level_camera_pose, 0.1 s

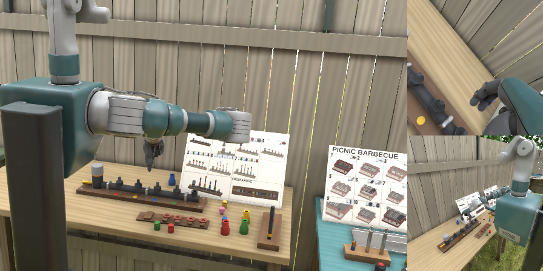R -177 584 1447, 0 100 1, -11 0 99, 57, tips 14 11 124, 24 82 125, 6 83 125, -10 40 66, -21 39 59. Base. Camera 745, 2 30 95, 100 -5 0
R456646612500600501489500599057t500500500i500500500m500500500r500500500l500500500 B500500500

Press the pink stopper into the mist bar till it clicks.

R467648608499600500474500596057
